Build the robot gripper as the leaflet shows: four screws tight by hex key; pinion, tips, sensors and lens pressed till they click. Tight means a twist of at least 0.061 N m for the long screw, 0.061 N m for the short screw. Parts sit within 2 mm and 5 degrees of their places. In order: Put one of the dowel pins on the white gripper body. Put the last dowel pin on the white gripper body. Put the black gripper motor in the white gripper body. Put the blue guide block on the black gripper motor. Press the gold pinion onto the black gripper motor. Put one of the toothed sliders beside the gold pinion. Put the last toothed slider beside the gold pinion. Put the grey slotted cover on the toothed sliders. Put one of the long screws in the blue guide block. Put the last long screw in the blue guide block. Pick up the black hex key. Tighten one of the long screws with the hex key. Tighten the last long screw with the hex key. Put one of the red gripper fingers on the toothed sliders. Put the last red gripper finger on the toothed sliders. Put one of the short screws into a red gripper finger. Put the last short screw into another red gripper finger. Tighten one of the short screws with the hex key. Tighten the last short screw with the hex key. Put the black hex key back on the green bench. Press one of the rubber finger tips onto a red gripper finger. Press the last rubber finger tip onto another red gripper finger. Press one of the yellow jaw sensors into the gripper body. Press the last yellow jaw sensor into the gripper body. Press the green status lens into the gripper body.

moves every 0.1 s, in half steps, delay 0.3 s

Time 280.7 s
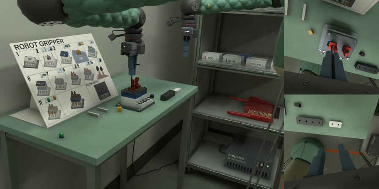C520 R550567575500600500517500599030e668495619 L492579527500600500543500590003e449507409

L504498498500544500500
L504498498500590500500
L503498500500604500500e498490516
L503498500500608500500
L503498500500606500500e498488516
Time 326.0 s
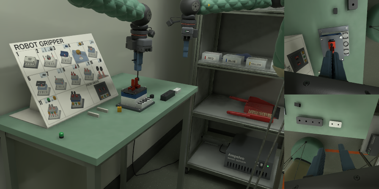C520 R550567575500600500517500599030e668495619 L497576537500600500578500437003e447491425

L503496500500392500500e503516510
L503496500500394500500
L504496501502392501500
L506496499502394501500e504518511
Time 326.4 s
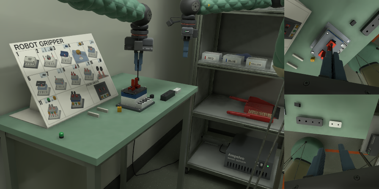C520 R550567575500600500517500599030e668495619 L497576537500600500599500514003e447494424

L504496498500392500500
L503496500500392500500e503514510
L502496501500392500500
L503494502500392500500
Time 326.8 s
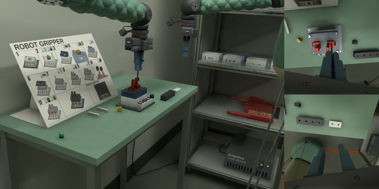C520 R550567575500600500517500599030e668495619 L498576537500600500550500586003e448497424

L503496500500400500500e504518511
L503496500502408501500
L503496500502442501500
L503498500500476500500
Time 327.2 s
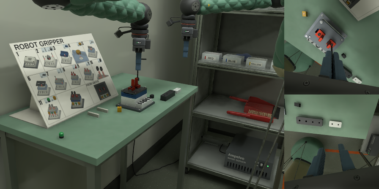C520 R550567575500600500517500599030e668495619 L498575538500600500482500598003e448499423

hold
hold
hold
hold
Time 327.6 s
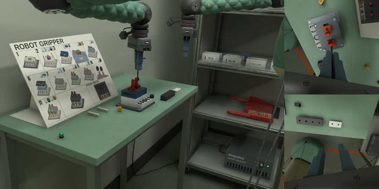C520 R550567575500600500517500599030e668495619 L497576538500600500449500586003e448501423

hold
L504504498
L504512498
L503512500
L502508501e502502517
L503506500
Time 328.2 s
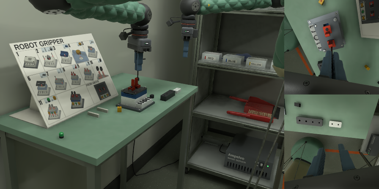C520 R550567575500600500517500599030e668495619 L498578538500600500449500586003e448502423

L503504500
hold
hold
L504498498500544500500
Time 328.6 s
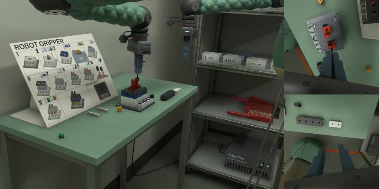C520 R550567575500600500517500599030e668495619 L497579538500600500449500586003e448501423

L504498498500590500500
L504496498499606502500e499488514
L504496498499606502500
L504496498498608499500e499486514
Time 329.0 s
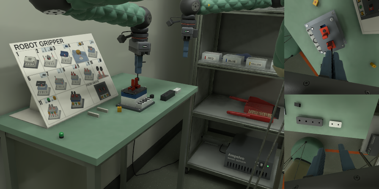C520 R550567575500600500517500599030e668495619 L498579538500600500480500598003e448501423

L502498497498606499500
L502498497498608499500e499488512
L504496498500606500500
L503498500500606500500
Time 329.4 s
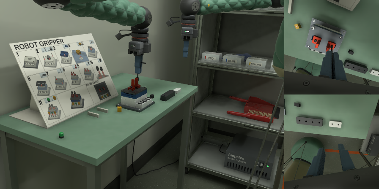C520 R550567575500600500517500599030e668495619 L497579537500600500557500582003e448497424

L503498500498608499500e501490518
L501496498498608499500
L503496500500606500500e501490516
L503498500500606500500
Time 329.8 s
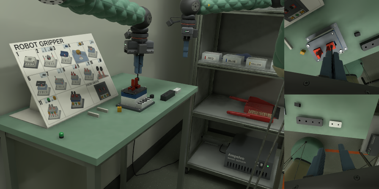C520 R550567575500600500517500599030e668495619 L497579537500600500599500515003e448494425

L503496500499608502500e501492518
L503496500500608500500
L503498500500608500500e501490516
L501498498500608500500
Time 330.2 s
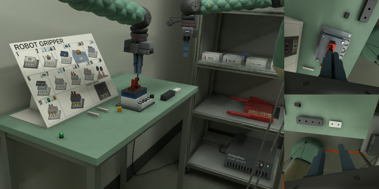C520 R550567575500600500517500599030e668495619 L497579537500600500573500432003e447491426

L503496500498608499500e501490516
L503496500498608499500
L504498501500606500500e501492516
L504498501500606500500
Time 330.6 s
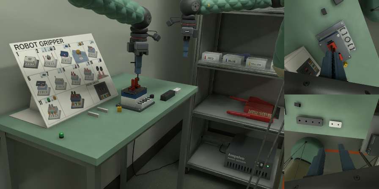C520 R550567575500600500517500599030e668495619 L497579537500600500510500401003e447488427

L504496501500606500500e503492520
L503496500500610500500
L503498500500606500500
L504498498500602500500e502494517
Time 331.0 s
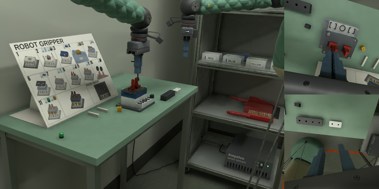C520 R550567575500600500517500599030e668495619 L497579538499600500435500424003e447486428

L504498498498592499500
L504498498498560499500
L503498500500524500500
hold
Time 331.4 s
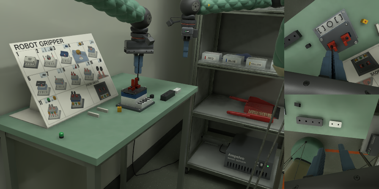C520 R550567575500600500517500599030e668495619 L497579538500600500401500489004e447483429

hold
L503496500500474500500
L503496500500454500500
L503494500500468500500
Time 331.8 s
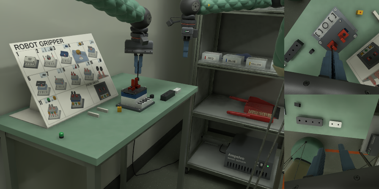C520 R550567575500600500517500599030e668495619 L497579538500600500400500499004e447483429

L503492500500488500500
L503486500e502494514
L503476500499496502500
L501456498498476506500
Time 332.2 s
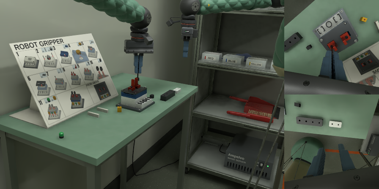C520 R550567575500600500517500599030e668495619 L497579538500600500403500478004e447484428

L502440497497452508500
L502432494494432511500
L500432493492422511500e506470529
L502432491489416512500e506470532
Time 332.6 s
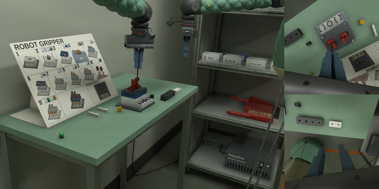C520 R550567575500600500517500599030e668495619 L497570538497600499409497459004e447480428

L503434490487410510500e506472529
L504440488487410508500e505478524
L505442486484410505500e504478521
L509444482483408502500e503482512
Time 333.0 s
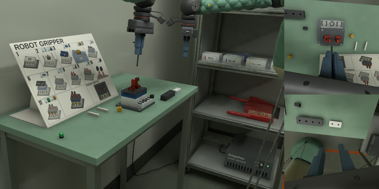C520 R550567575500600500517500599030e668495619 L497556536493599488450486414004e448473431

R501494498 L510446480484408501500e502488504
R494484491501496506500 L511450476485410496500e500490490
R486478479502490511500 L512454471485410494500
R468476459502482521500 L512464464486410492500
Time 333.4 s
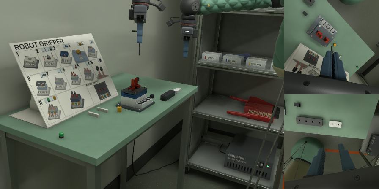C520 R550567575500600500517500599030e668495619 L498545532504597475516475404004e448468431

R451480439502474531500 L511476458487412490500e493512440
R433488420499462544500 L513492455490412487500e493516425
R425492407495452556500 L514508458492412487500e497522420
R421492399489446564500e503572490 L511526466496410485500e499530412
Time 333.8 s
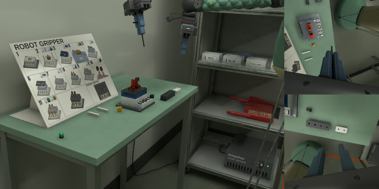C520 R541562564481598500500500600030e666496619 L500537524530593477574463444004e447467418

R424490401484446565500e504576485 L511538476499410484500e503534412
R430488403479450559500e495574484 L508548486501414486500e504536418
R438488409477456550500e482568481 L505552494502418487500e509534427
R449492425481468536500 L501552498504428488500e509530442
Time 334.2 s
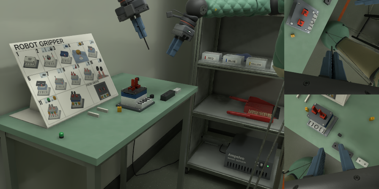C520 R526561545447583480466501594030e665508616 L502543517547588498588453495004e447472397

R460496440485476526500 L502548501504440491500e507526458
R474502458490484517500 L502542501505454494500e505522474
R487506478493492510500 L502532504505468496500e501514488
R498504489 L503518502504482498500
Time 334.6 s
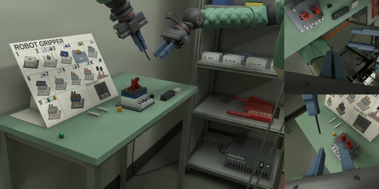C520 R514560528435562455443500582030e661520613 L502554517548584526573445540003e449478382

hold
hold
R501498498
hold
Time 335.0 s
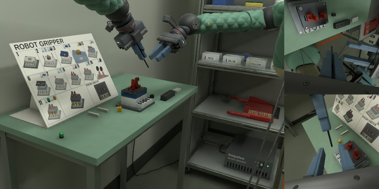C520 R512561525435557451440500580030e659522612 L502559517545582536565442550003e450480379

hold
R493500490
R482502481
R474508475
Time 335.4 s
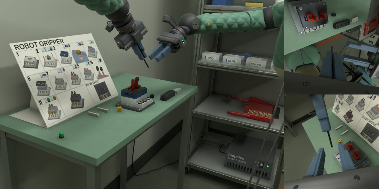C520 R511561525435557451440500580030e659522612 L502559517545582536565443550003e450480379

R474514475
R486518482500498500500
R498518493
R503510500
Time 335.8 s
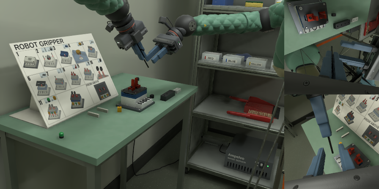C520 R506563521435558451440500580030e652525610 L502559517545582535565443550003e450480379

hold
hold
hold
hold
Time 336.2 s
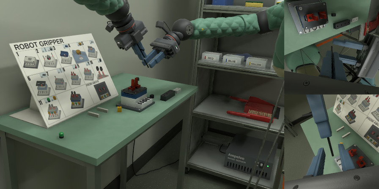C520 R505566520435558450439500579030e651527609 L502559517545582535565443549003e450480379

hold
R504498498500500500470
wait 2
R503496500
hold
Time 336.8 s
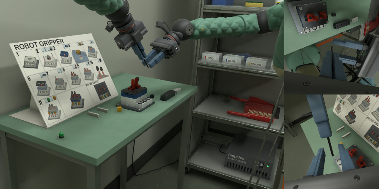C520 R505566520435558450439500579030e651527609 L502559517545582535565443550003e450480379

hold
hold
hold
L503498500499500502532
hold
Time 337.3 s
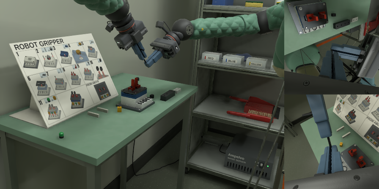C520 R505566520435558450439500579003e651527609 L502559517545582536565443549003e450480379

L503498500500500500500
hold
hold
hold
L501490496
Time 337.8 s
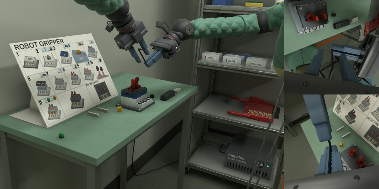C520 R505566520435558450439500579003e651527609 L502559517545582535565443550035e450480379

L494480491
L485466486
L479454482
L478448479
L478450479
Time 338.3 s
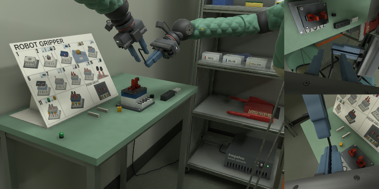C520 R505566520435558450439500579003e651527609 L501557516545582535565443550035e451479376

R502492507500504500500 L476456479499502502500
R498482519501510498500 L470464473496506505500
R491478543504520495500 L458474456493510510500e508490479
R481482573507530490500 L443484440489514514500e510494473
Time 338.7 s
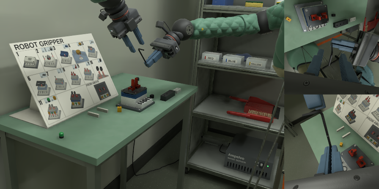C520 R505566520435558451440500580003e651527609 L494546511545582535566443549035e453478368

R474492598508544486500 L429494427488518519500e514496468
R472500614507558480500e485504496 L423502423486522522500
R470502627507570478500e470502493 L419514422485524526500
R470500634505578474500e453496490 L422534424484526528500
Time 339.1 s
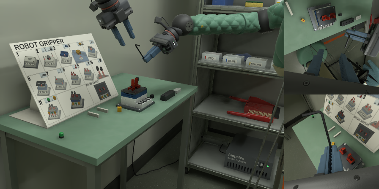C520 R501563535430564468459500591003e652525610 L482542499539588525576453546035e457477359

R474504628500582470500e438496486 L432558437486526529500
R476502629496588469500e423488483 L444578448487526530500
R480504624491590468500 L459592462490524530500
R483506620487590470500 L472596474491522528500
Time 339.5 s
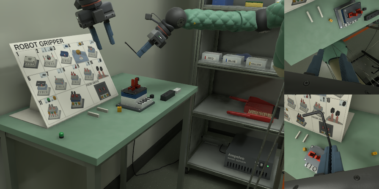C520 R495564559435576502505501600003e645524608 L467548485527596512589471536035e459478353

R484514612482588474500 L485586484493518522500
R484522608478588479500 L494572491495514516500
R485536604474588481500 L498560496498510513500
R484550595472586487500 L500546497500506510500
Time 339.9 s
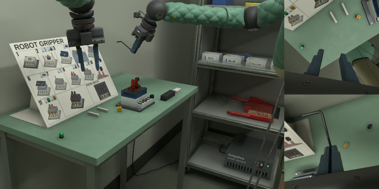C520 R489567589469591529571502570003e629523604 L457570477507600501598493520035e459480354

R483566582473582492500 L502530497501504506500
R485584571472580497500
R489596552474572501500 L503498500
R493602532480560503500
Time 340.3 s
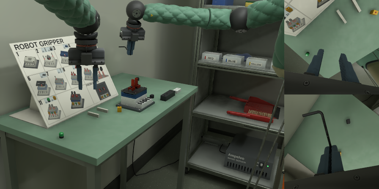C520 R485576608495597522598501520003e614526595 L457581476500600500599500514035e457482357

R496598519485548504500
R500584507488536506500
R500562500494524505500
R503546500498512503500
